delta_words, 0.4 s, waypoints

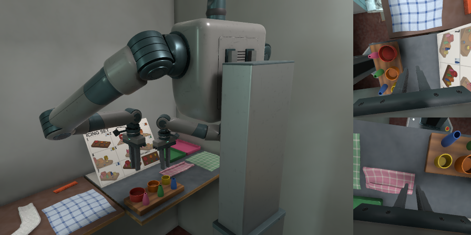R -75 600 1182, 0 100 1, -73 0 -69, 26. L -212 530 1044, 0 100 0, -70 0 71, 26. Base. Camera 658, 0 26 97, 100 2 0

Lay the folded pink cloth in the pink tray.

R left 1 down 47 away 7 ccw 1 L right 0 B500500500
